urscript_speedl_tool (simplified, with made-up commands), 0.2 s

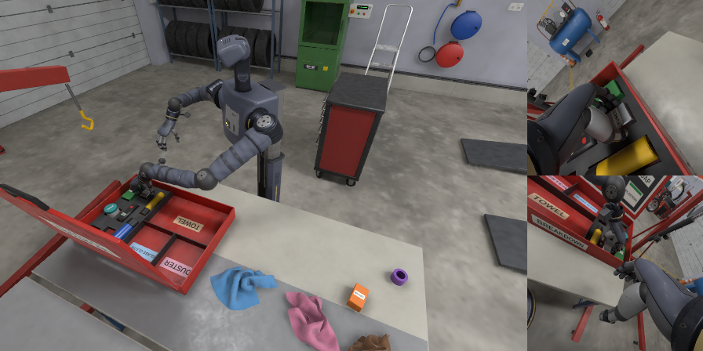R -508 799 1133, 0 100 0, -53 0 -85, 79, tips 15 -1 124, 21 94 126, 4 94 125, -13 95 122, -27 93 108. L -608 935 906, 0 100 0, 90 0 -43, 51, tips 16 -12 125, 21 -77 126, 4 -79 126, -13 -76 122, -28 -74 109. Base. Camera 982, 1 67 74, 100 -1 0

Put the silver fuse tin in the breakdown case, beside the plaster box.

right: speedl(in_tool([0.000, 0.000, 0.000, 0.00, 0.00, 0.00]), a=5)
right: rq_move(44)
right: set_thumb([0.000, 0.000, 0.000])
right: set_index([0.000, 0.000, 0.000])
right: set_middle([0.000, 0.000, 0.000])
right: set_ring([0.000, 0.000, 0.000])
right: set_little([0.000, 0.000, 0.000])
left: speedl(in_tool([-0.004, 0.008, -0.087, 0.00, 0.00, 0.00]), a=5)
left: rq_move(119)
left: set_thumb([0.000, 0.000, 0.000])
left: set_index([0.000, -0.009, 0.000])
left: set_middle([0.000, 0.000, 0.000])
left: set_ring([0.000, -0.009, 0.000])
left: set_little([0.000, -0.014, 0.000])
set_base([0.000, 0.000, 0.00])
